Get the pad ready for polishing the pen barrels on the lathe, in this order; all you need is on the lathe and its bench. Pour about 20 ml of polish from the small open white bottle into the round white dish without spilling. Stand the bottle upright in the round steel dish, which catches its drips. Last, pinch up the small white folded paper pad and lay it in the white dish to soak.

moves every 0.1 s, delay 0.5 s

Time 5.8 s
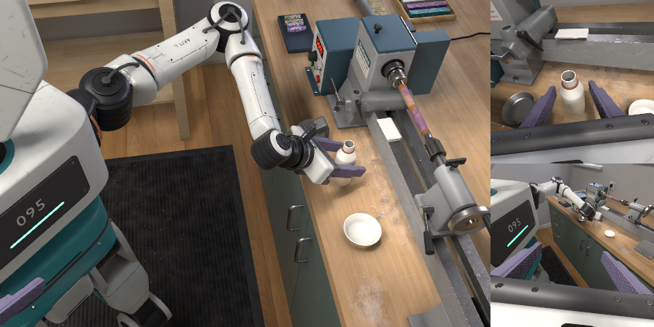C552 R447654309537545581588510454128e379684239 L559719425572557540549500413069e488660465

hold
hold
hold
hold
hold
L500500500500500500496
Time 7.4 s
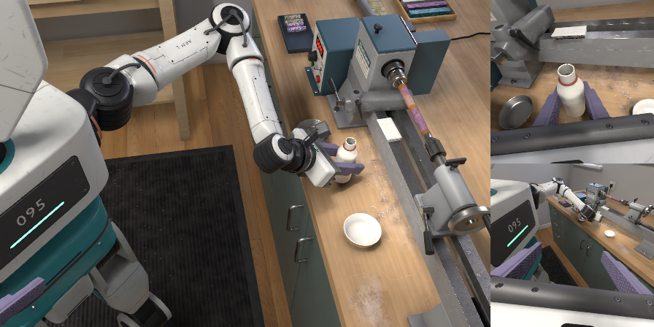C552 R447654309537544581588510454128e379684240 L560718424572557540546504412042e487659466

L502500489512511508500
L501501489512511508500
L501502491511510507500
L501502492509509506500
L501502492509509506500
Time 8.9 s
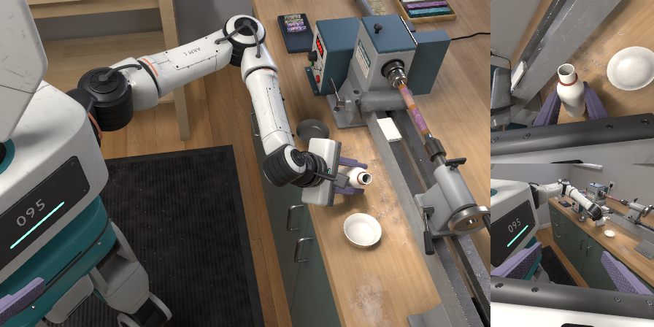C552 R447654309537545581588510454128e380684239 L562718409568564537482563424042e497661455

L500507498515505506500
L499505502516503505500
L499503505517500503500
L499501505516499503500
L499499503514500502500
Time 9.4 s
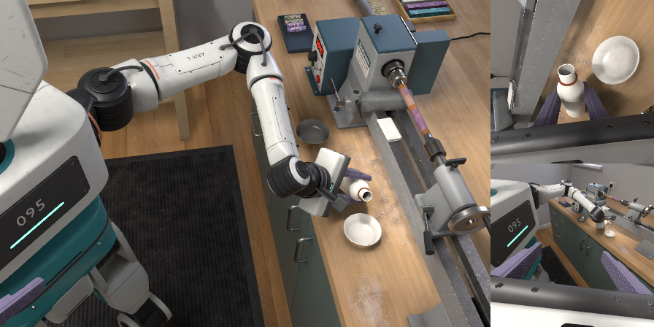C552 R447654309537545581588510454128e380684239 L563721406566564538466571439042e499662452

L499498502510500502500e506499486
L499499502507500501500
hold
hold
hold
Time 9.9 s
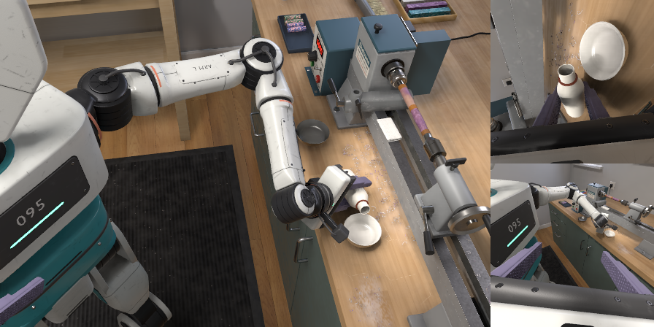C552 R447654309537545581588510454128e380684239 L562724407562557554456582464042e505664441

hold
hold
hold
hold
hold
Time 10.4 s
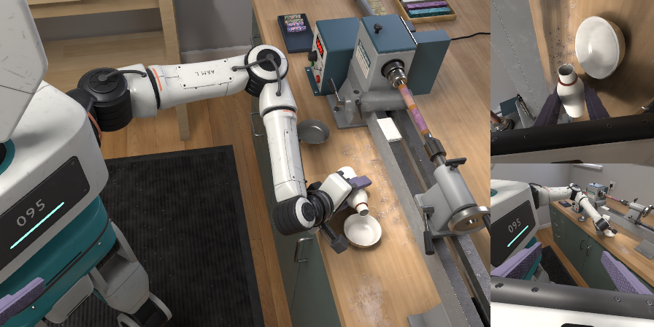C552 R447654309537544581588510454128e380684239 L562723408562551560455585474042e507664437

hold
L500500500504500501500e503497493
L500499501507500502500e505495487
L501498501508500501500
L500499501508500501500
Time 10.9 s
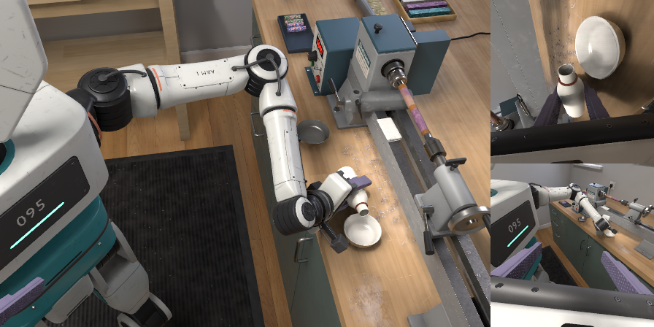C552 R447654309537544581588510454128e380684239 L562723408562551560455585473042e507664437

L499499501508500502500e504497488
L499497501508500502500
L500496500506500501500e503496490
L500498500504500500500e503496489
L500499500503500500500e502495493
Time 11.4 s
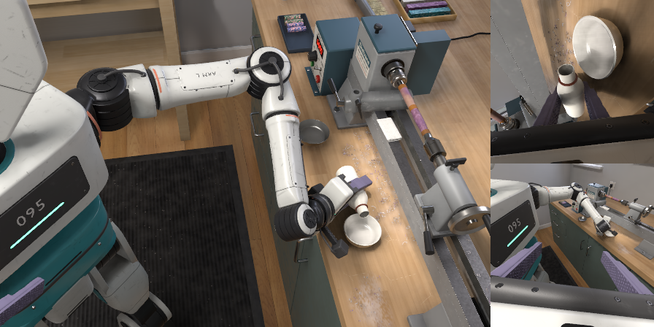C552 R447654309537544581588510454128e380684239 L562723408561547564453586481042e508663434

Le502494494
L500500500501500500500
hold
hold
L500500500
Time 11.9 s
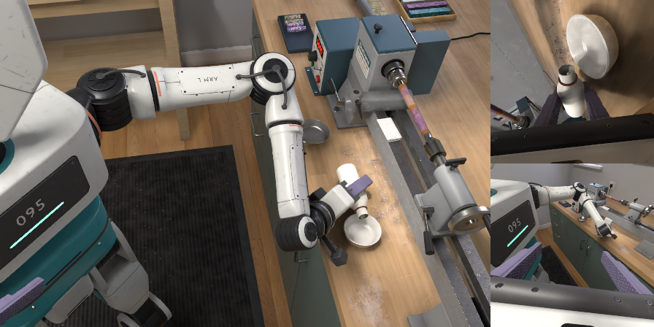C552 R447654309537544581588510454128e379684240 L562722409560540570451587492042e510661427

hold
hold
hold
hold
hold
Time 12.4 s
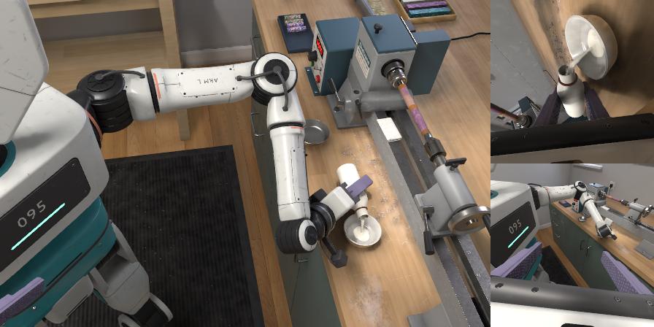C552 R447654309537544581588510454128e380684239 L562722409560539570451587493042e511660426

hold
hold
hold
hold
hold
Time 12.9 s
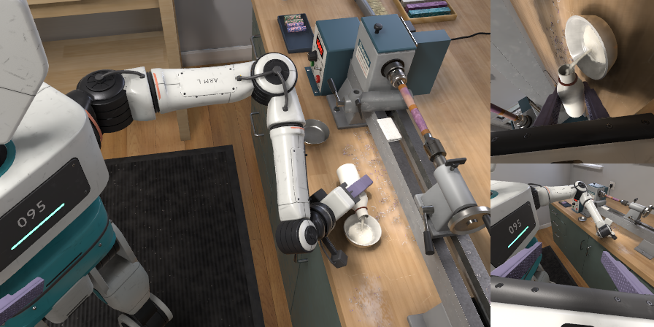C552 R447654309537544581588510454128e380684239 L562722409560539570451587493042e511660426

hold
hold
hold
hold
hold
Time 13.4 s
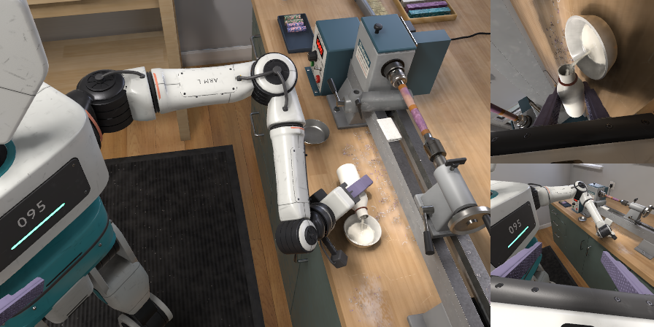C552 R447654309537544581588510454128e380684239 L562722409560539570451587494042e511660426

hold
hold
hold
hold
hold
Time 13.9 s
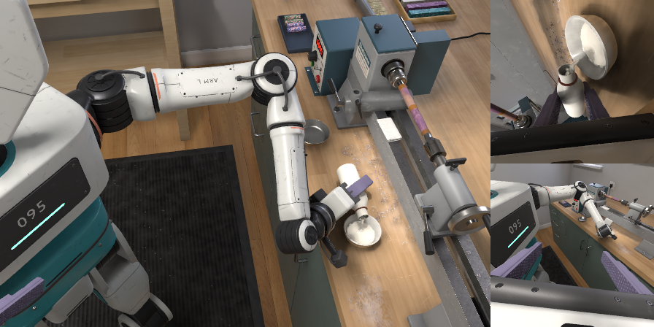C552 R447654309537544581588510454128e380684239 L562722409560539570451587494042e511660426

hold
hold
hold
hold
hold
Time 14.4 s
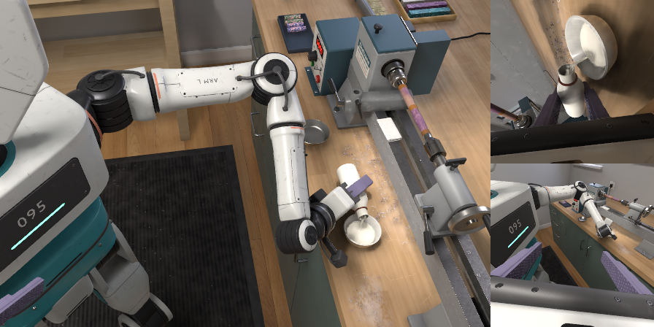C552 R447654309537544581588510454128e380684239 L562722409560539570451587493042e511660426

hold
hold
hold
hold
hold
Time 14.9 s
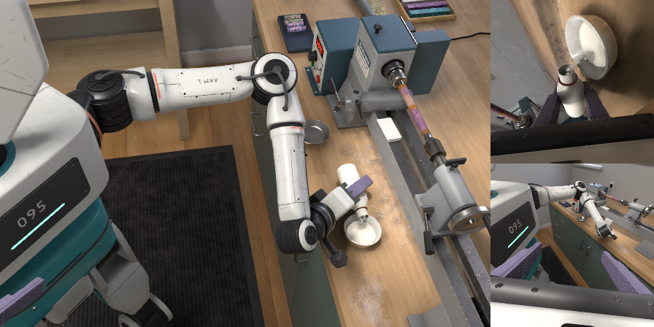C552 R447654309537544581588510454128e380684239 L562722409560539570451587494042e511660426

hold
hold
hold
hold
hold
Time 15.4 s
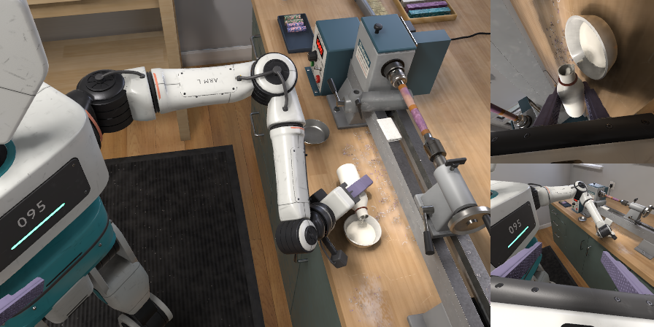C552 R447654309537544581588510454128e380684239 L562722409560539570451587494042e511660426

hold
hold
hold
hold
hold
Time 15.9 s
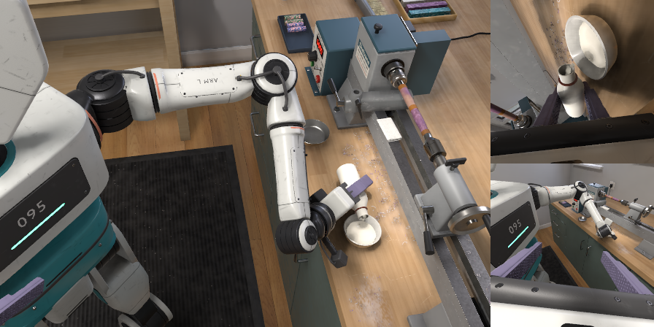C552 R447654309537544581588510454128e380684239 L562722409560539570451587494042e511660426

hold
L500500500499500500500
L500502499493500499500
L500504499487500498500
L500503500487500498500
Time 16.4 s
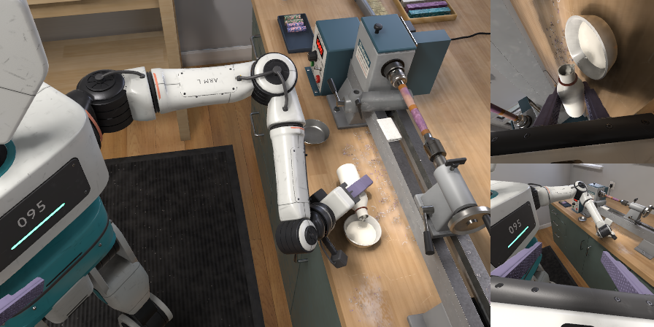C552 R447654309537544581588510454128e380684239 L562722409560539570451587494042e511660426

L500502499490500498500
L501501498490500498500
L501501497488500498500
L500501498488500498500
L500501498489500498500
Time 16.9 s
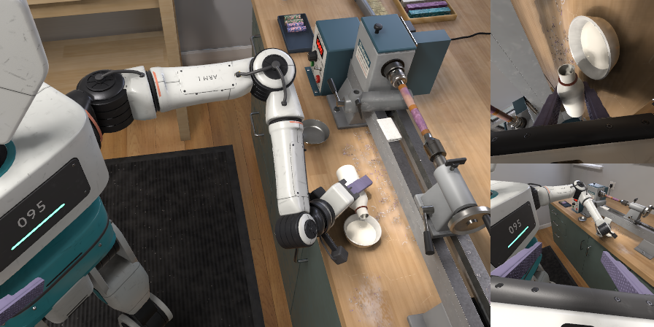C552 R447654309537544581588510454128e380684239 L562723408560545566453587485042e510659430

L500500498489500498500
L498498501488500498500
L492494510486498496500
L487491519484496495500
L485489524483496494500
